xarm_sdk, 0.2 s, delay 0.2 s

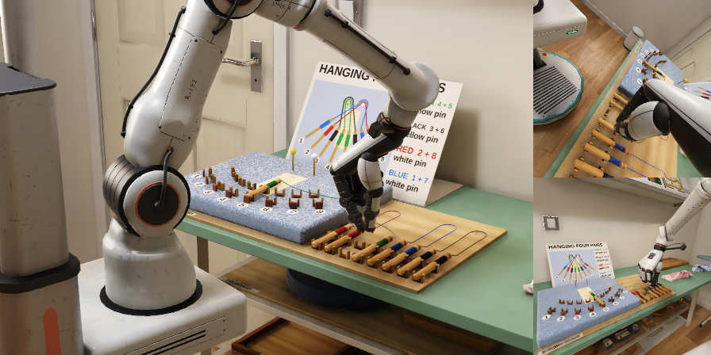R 521 -45 82, 4 -20 -98, -18 96 -20, 0, tips 21 58 177, 23 77 179, 8 61 106, -15 58 93, -30 56 85. Camera -602 -1124 713, 60 73 -33, 78 -63 0
arm.set_servo_cartesian([520.7, -44.5, 82.1, -168.4, 0.4, -169.4])
arm.set_gripper_position(0)
arm.move_thumb(21.0, 58.2, 177.2)
arm.move_index(23.0, 77.0, 178.7)
arm.move_middle(8.5, 61.5, 105.5)
arm.move_ring(-14.6, 57.5, 93.3)
arm.move_little(-30.4, 55.8, 84.9)

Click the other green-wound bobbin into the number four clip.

arm.set_servo_cartesian([520.4, -46.2, 76.7, -170.3, 0.4, -169.4])
arm.set_gripper_position(1)
arm.move_thumb(21.2, 49.8, 176.5)
arm.move_index(22.2, 82.9, 178.0)
arm.move_middle(9.3, 62.2, 105.4)
arm.move_ring(-14.6, 57.5, 93.4)
arm.move_little(-30.4, 55.8, 83.9)
